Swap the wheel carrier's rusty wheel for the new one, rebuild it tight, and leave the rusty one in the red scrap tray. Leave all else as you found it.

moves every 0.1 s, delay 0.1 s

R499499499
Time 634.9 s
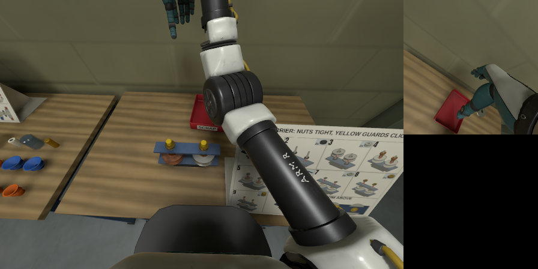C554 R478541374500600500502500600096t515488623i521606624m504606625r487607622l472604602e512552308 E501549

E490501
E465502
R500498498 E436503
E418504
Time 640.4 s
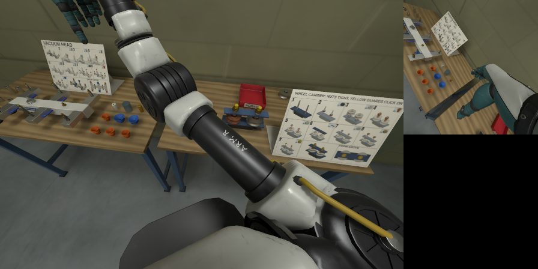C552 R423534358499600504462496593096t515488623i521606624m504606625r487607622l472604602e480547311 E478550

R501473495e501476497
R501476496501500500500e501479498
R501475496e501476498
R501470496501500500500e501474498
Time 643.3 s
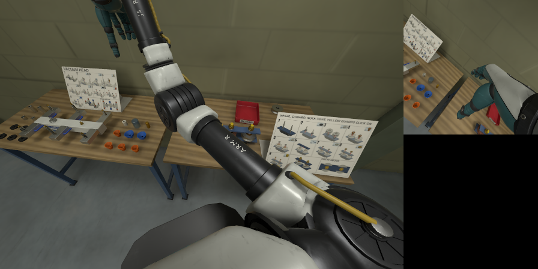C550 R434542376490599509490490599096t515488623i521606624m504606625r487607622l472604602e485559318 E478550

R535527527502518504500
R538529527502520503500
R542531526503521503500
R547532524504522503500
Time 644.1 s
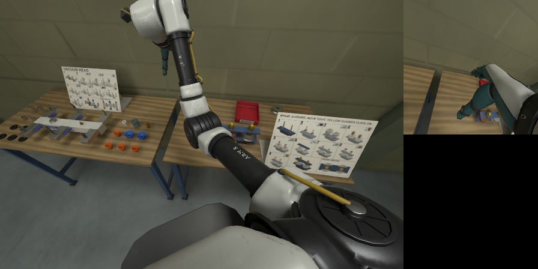C550 R470569400489596525551484585096t515488623i521606624m504606625r487607622l472604602e499585322 E478550

R563529510515528501500
R563523507519529501500
R558515504522528502500
R552507501525525502500
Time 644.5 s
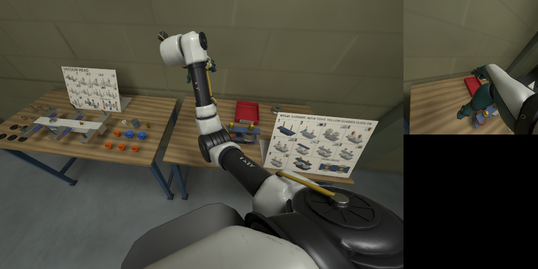C550 R497582406500589546579472554096t515488623i521606624m504606625r487607622l472604602e509601318 E478550

R549501497528523501500
R545496493529520500500
R542493490531518499500
R539489486532515498500
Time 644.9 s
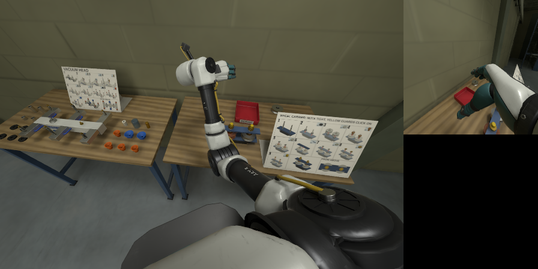C550 R519583407518566573592462512096t515488623i521606624m504606625r487607622l472604602e517612312 E478550

R534486483533511495500
R527484482533506492500
R514485486532499489500
R498487492527492485500
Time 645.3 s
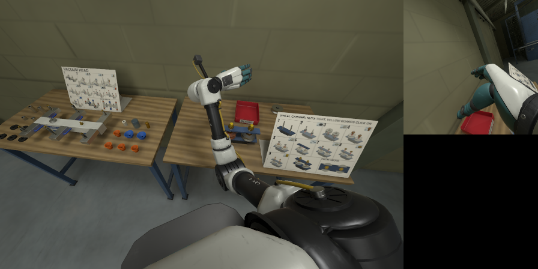C550 R534576402533525591589459479096t515488623i521606624m504606625r487607622l472604602e524622303 E478550

R483488498521486483500
R474487503516483482500
R469483504514482481500
R467479503514481479500
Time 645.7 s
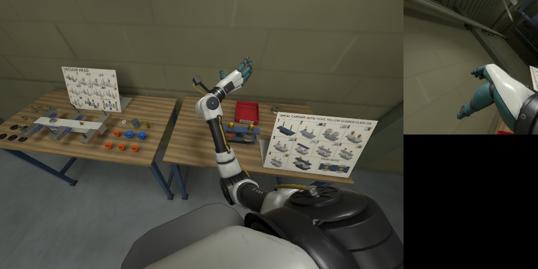C550 R531571401521491597583449477096t515488623i521606624m504606625r487607622l472604602e527628294 E478550

R465476501513480478500
R463476500511480478500
R462479499508480478500
R462485498505480477500
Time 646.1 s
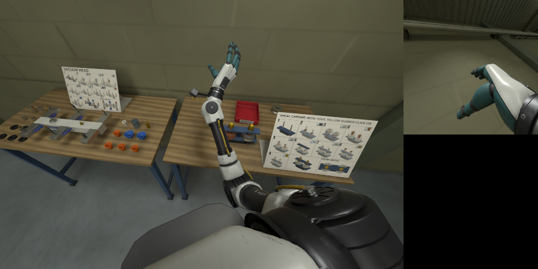C550 R516561403489471595569429487096t515488623i521606624m504606625r487607622l472604602e530629293 E478550

R463492497503480477500
R465500498500481477500e509496504
R467507499496483477500e509496504
R470513499493485478500
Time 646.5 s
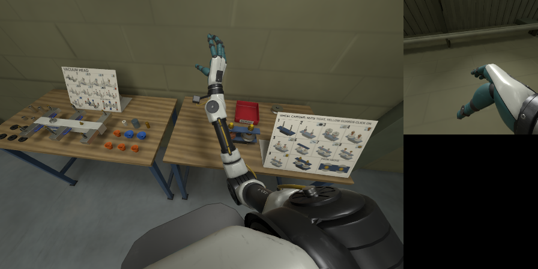C550 R497558402450478584542409500096t515488623i521606624m504606625r487607622l472604602e534628295 E478550

R475519499490486478500
R481525500488488479500
R487529501486491479500
R492532502484493480500
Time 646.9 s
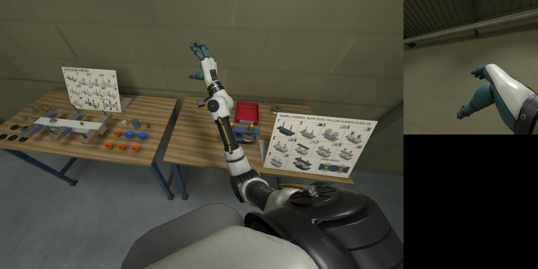C550 R485568402432507573509402519096t515488623i521606624m504606625r487607622l472604602e537627296 E478550

R498533502482495481500
R503534501482497482500
R508535501481500482500
R513534500481502483500
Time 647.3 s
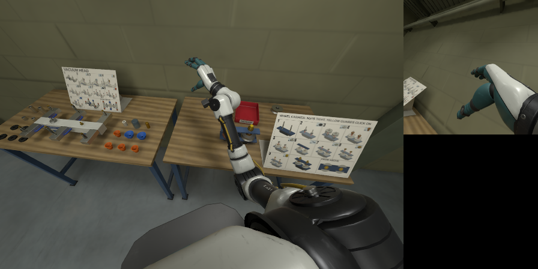C550 R484585403433543561481411542096t515488623i521606624m504606625r487607622l472604602e541626298 E478550

R518532499480504485500
R521529498481506486500
R524527497482508487500
R526525496482509488500
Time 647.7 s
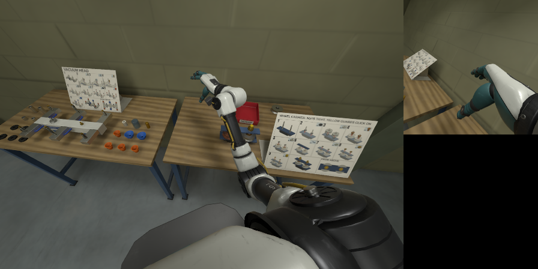C550 R492600403449571548466432565096t515488623i521606624m504606625r487607622l472604602e543625299 E478550

R528523495483510489500
R528520494484511489500
R528518492485512490500
R528514491486512491500
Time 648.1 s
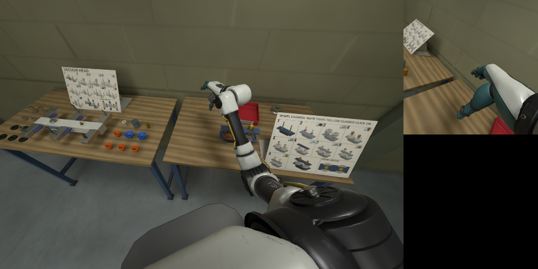C550 R505612401468588534468456584096t515488623i521606624m504606625r487607622l472604602e546624300 E478550

R528512491487512492500
R527510490488512493500
R526508490489512493500
R523506489490512494500
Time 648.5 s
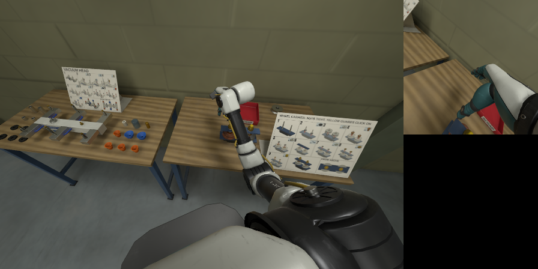C550 R516618398481596522478474594096t515488623i521606624m504606625r487607622l472604602e548623301 E478550

R521505490491511494500
R519504490492510495500
R518502490493510496500
R516501491494509496500
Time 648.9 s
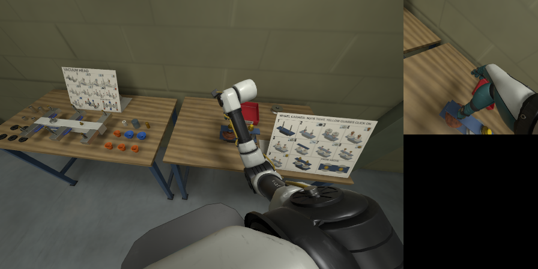C550 R527621393493599509495490599096t515488623i521606624m504606625r487607622l472604602e549623302 E478550

R513500492495507496500
R510500493496506497500
R508499494497505498500
R506499494498504498500
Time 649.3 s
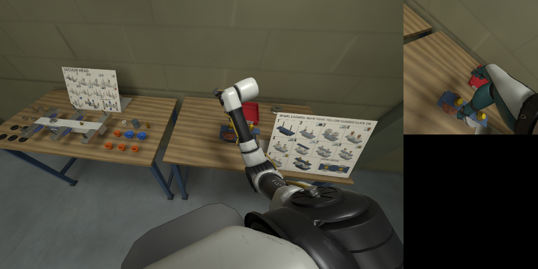C550 R533622390498600503505497600096t515488623i521606624m504606625r487607622l472604602e550622303 E478550

R504498496499503499500
R502499497499502500500
hold
hold
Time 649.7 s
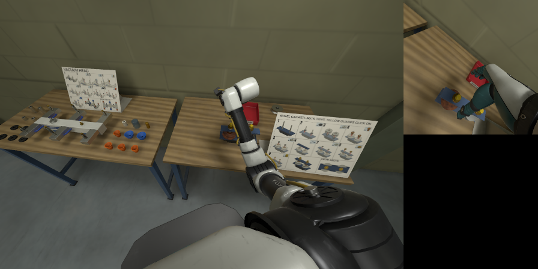C550 R536622388499600500511500599096t515488623i521606624m504606625r487607622l472604602e550622303 E478550

hold
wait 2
R498496498
hold
R498497498
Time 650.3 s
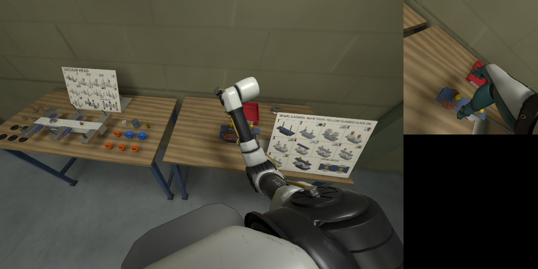C550 R535622388499600500511500599096t515488623i521606624m504606625r487607622l472604602e550622303 E478550

hold
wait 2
Ri499500500m500496500
Ri498500500m500476497r500484501l500495502
Ri496500500m501450480r500456492l502471507
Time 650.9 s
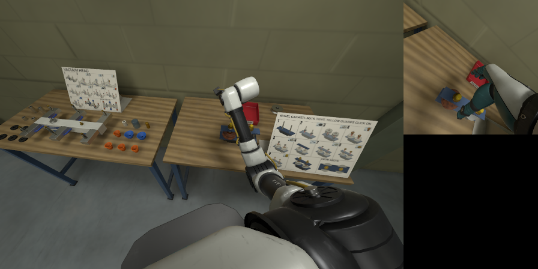C550 R535622388499600500511500599096t515488623i521606624m504603625r487606622l472604602e550622303 E478550

Ri495500500m502446456r502438465l506442491
Rm502467457r503454448l507443463
Rm501489475l505469455
Rm500498493l501494468
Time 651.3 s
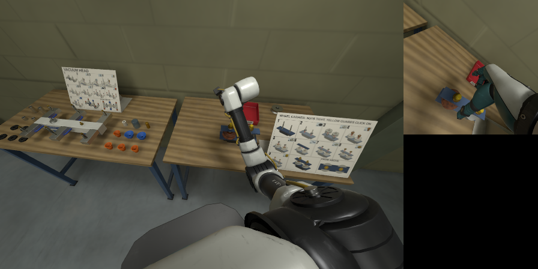C550 R535622388499600500511500599072t515488623i516605624m506546585r489542588l478545592e550622303 E478550

Rm500499495l500500490
Rt500503501i500497501r500501496l500500495
R501506498500500499500t500512501i500488501
R503515497t500511501i500488501r500500497
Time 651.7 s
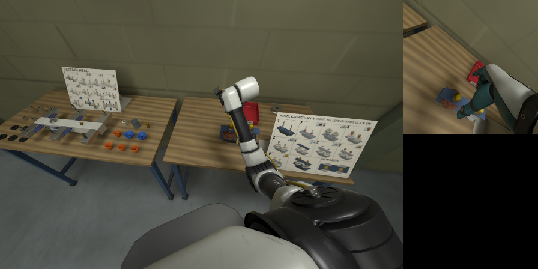C550 R535622388499600500511500599068t515489624i515602625m506544575r490540568l479539561e550622303 E478550

R503521496t500512500i500489499
R504521496t500511500i500490500
R504521496t500512500i500489500
R503520496t500513500i500488500
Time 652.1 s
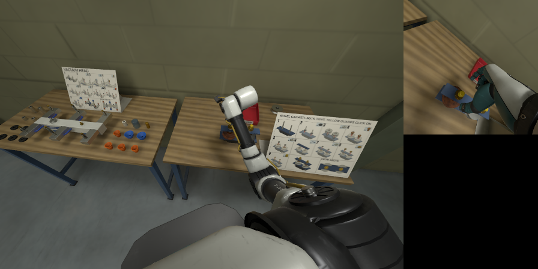C550 R537630387500600500511500599046t515504624i515587625m506544574r490540566l478539559e552625298 E478550

R501513497t500511500i500496500
Rt500503500i500495500
Rt500502500
Rt500502500
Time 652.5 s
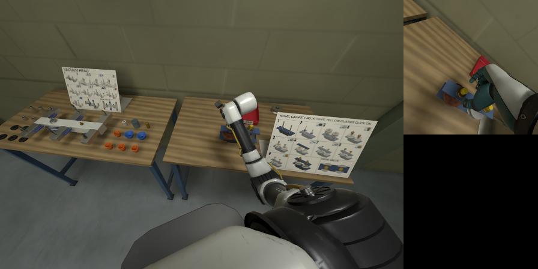C550 R538636386500600500511500599029t515516625i515576626m506544574r490540566l478539559e554626295 E478550

Rt500507499i500492499m500500499r500500499
Rt500502500i500499500m500500501r499500500
Rm500500501
hold
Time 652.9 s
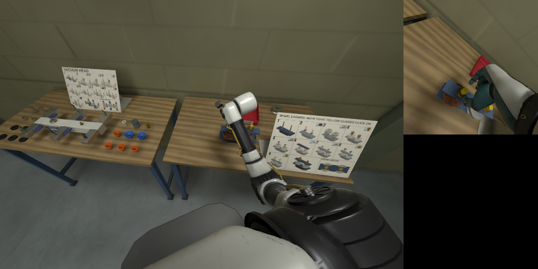C550 R538636386500600500511500599022t515521624i515571625m506544574r490540566l478539559e554626295 E478550

hold
Rr501500500
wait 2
R500502500
R500506500
R500508500
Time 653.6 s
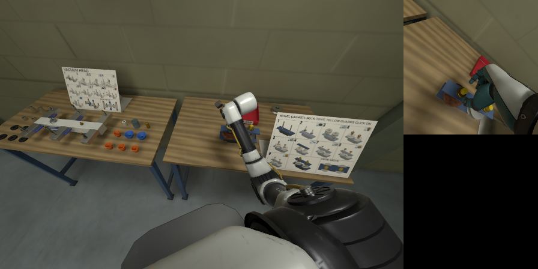C550 R538637387500600500511500599024t515519624i515574626m506544575r490540566l478539559e554626295 E478550

R500507500
R500509500
R499510499
R499507499
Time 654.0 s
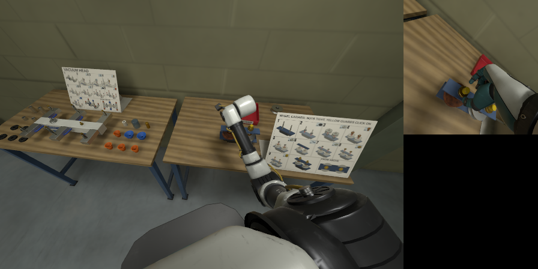C550 R538640387500600500511500599024t515519624i515574626m506544575r490540566l478539559e554627293 E478550

hold
hold
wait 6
R498498498
R498497498
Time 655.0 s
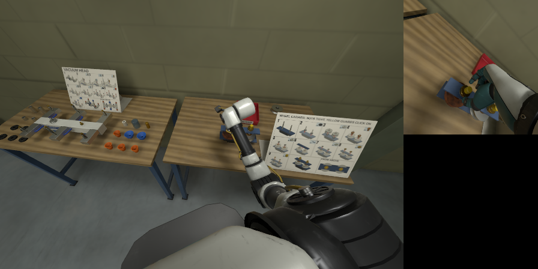C550 R538643387500600500511500599024t515519624i515574626m506544575r490540566l478539559e554628292 E478550

hold
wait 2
Rt500505500i500495500
hold
Rt500505500i500494500
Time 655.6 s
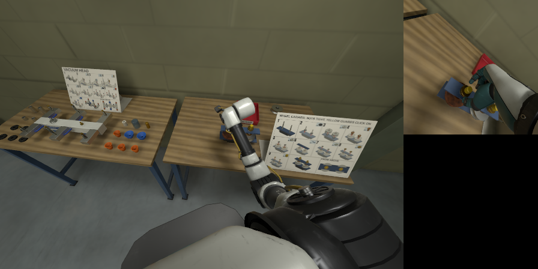C550 R538643387500600500511500599024t515519624i515574626m506544575r490540566l478539559e554628292 E478550

Rt500505500i500494500
Rt500504500i500494500
Rt500504500i500494500
Rt500505500i500494500
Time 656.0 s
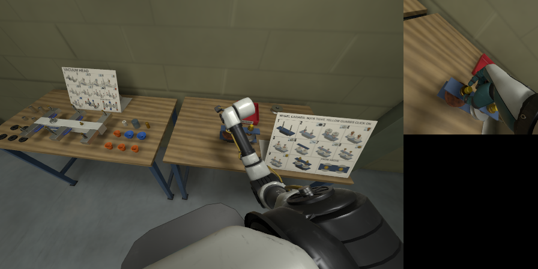C550 R538643387500600500511500599013t515527625i516565626m506544575r490540566l478539559e554628292 E478550

Ri500494500
Rt500505500i501493500
Rt500504499i501494498m500500499
Rt501512496i502487495m500500497r500501498l501501498
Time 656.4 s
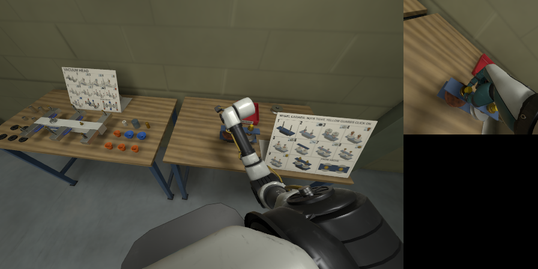C550 R538643387500600500511500599007t515530625i516561626m506544575r490540566l478539559e554628292 E478550

Rt502520493i504480491r500500497
Rt502521492i504478491m500500497l501501497
Rt502522492m500500497r500500497
Rm500500497r500500497l500500498
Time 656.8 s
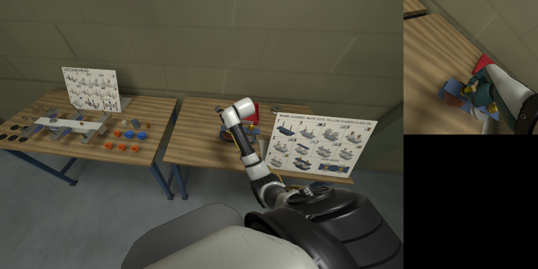C550 R538643387500600500511500599004t515532624i519558626m506544572r491540564l479540557e554628292 E478550

Rm500500497l500500498
Rt503519493i493488494m500500497r500500497l500500498
hold
Rt503519493i496486493m500500497r499500497l500501498
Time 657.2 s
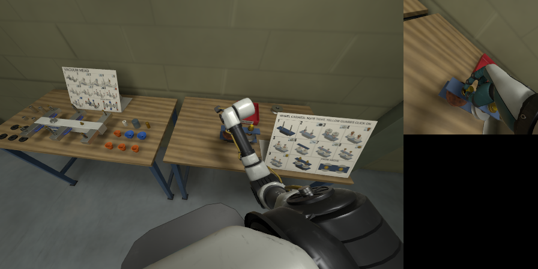C550 R537643387499600500511500599000t514535623i524551624m506544568r491540560l479540554e554628292 E478550

hold
R507497499i502485493m500500497r500501498l500501498
hold
hold
